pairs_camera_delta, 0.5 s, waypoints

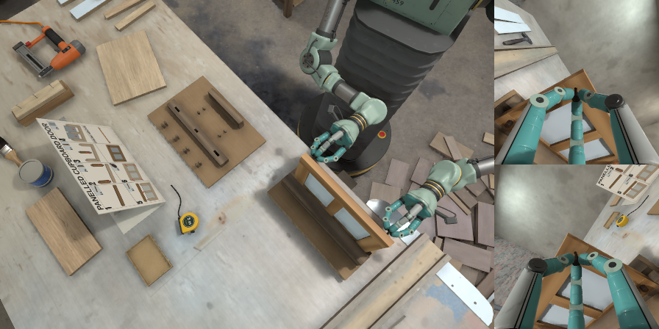R 217 -30 952, -78 60 -19, 3 34 94, 7, tips 0 -13 146, 10 6 146, -10 5 146. L 403 178 864, -77 61 -18, -5 -33 -94, 8, tips 0 11 146, 12 -6 146, -10 -5 146. Base. Camera 1157, -4 -34 -94

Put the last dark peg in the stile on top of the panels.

R: position x=-1 y=-1 z=+1 grip=-7 thumb thumb_x=+0 thumb_y=+14 thumb_z=-7 index index_x=-15 index_y=-9 index_z=-9 middle middle_x=+17 middle_y=-9 middle_z=-11 | L: position x=-1 y=-1 z=+0 rotation rx=+0.0 ry=+0.1 rz=+0.0 grip=-8 thumb thumb_x=+1 thumb_y=-11 thumb_z=-6 index index_x=-12 index_y=+9 index_z=-7 middle middle_x=+10 middle_y=+7 middle_z=-6 | base forward=+0 left=+0 turn_left=+0.0
